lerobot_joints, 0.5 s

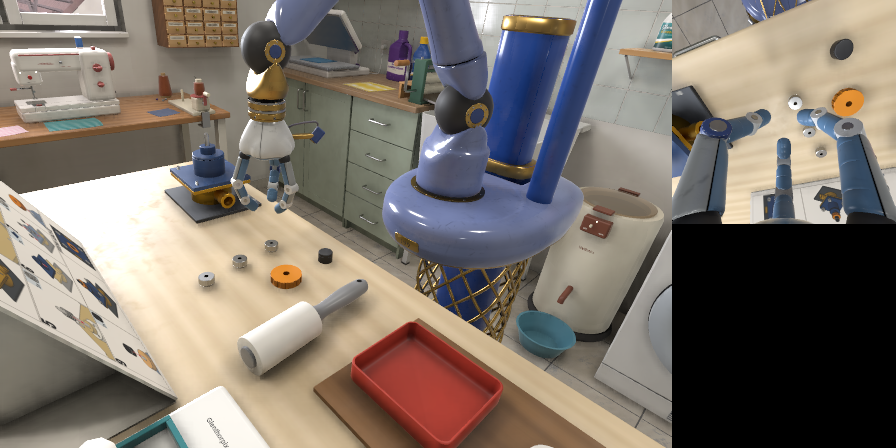R joints 27 20 13 115 -7 46 -53, 449 -113 92, 0 0 -100, 73 68 0, 36, tips 0 -26 147, 22 13 146, -23 13 147. Torso joints 558. Base. Camera 801 448 410, -60 -64 -48, -75 65 6
{"j1.pos": 27.5, "j2.pos": 20.0, "j3.pos": 13.3, "j4.pos": 114.8, "j5.pos": -6.5, "j6.pos": 45.7, "j7.pos": -53.4, "grip.pos": 25, "thumb_x.pos": 0.0, "thumb_y.pos": -25.9, "thumb_z.pos": 146.8, "index_x.pos": 22.4, "index_y.pos": 12.7, "index_z.pos": 146.2, "middle_x.pos": -22.8, "middle_y.pos": 13.0, "middle_z.pos": 146.7, "t1.pos": 557.7, "forward.pos": 0.0, "left.pos": 0.0, "turn_left.pos": 0.0}

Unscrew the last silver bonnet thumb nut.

{"j1.pos": 38.9, "j2.pos": 17.6, "j3.pos": 12.2, "j4.pos": 109.1, "j5.pos": -4.5, "j6.pos": 53.5, "j7.pos": -75.0, "grip.pos": 25, "thumb_x.pos": 0.0, "thumb_y.pos": -25.5, "thumb_z.pos": 146.9, "index_x.pos": 22.5, "index_y.pos": 12.8, "index_z.pos": 146.2, "middle_x.pos": -23.3, "middle_y.pos": 12.8, "middle_z.pos": 146.8, "t1.pos": 557.7, "forward.pos": 0.1, "left.pos": 0.0, "turn_left.pos": 0.0}
